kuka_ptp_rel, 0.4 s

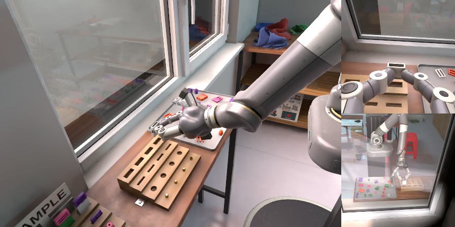R joints -88 36 -54 140 48 -39 114, 579 201 116, 90 -4 -43, -5 -100 0, 10, tips 0 -18 176, 30 111 167, 0 15 178, -30 111 167. Torso joints 730. Camera 271 692 552, 40 -72 -56, -90 -44 -8

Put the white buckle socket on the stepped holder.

PTP_REL {A1 1.83, A2 2.40, A3 2.56, A4 -0.23, A5 0.52, A6 -2.14, A7 3.12}
GRIP(0.0)
